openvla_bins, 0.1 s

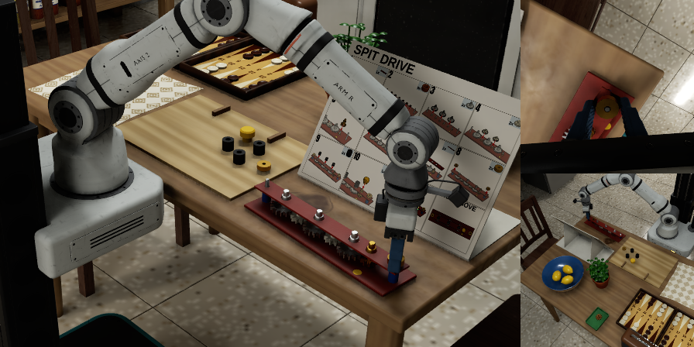R 232 144 1484, -4 86 50, -22 48 -85, 35. Base. Camera 920, 3 -86 -50

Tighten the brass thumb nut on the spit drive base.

128 128 128 130 97 110 44 128 128 128
